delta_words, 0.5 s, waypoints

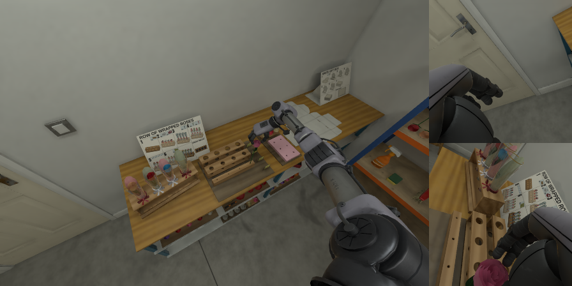R 244 730 580, -1 100 0, -100 -1 -4, 38, tips 15 20 124, 23 73 125, 5 73 126, -12 41 59, -27 39 53. L -475 691 -131, 0 100 0, 74 0 -67, 96, tips 15 12 123, 26 -105 124, 5 -106 125, -16 -106 122, -40 -102 103. Base. Head -48 52. Camera 1024, 0 79 61, 100 0 0

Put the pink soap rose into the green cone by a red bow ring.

R left 55 up 140 away 30 ccw 2 close 15t500507499i500497500m500497499r500500500l500500500 L right 0 tipaway 0 B500500500
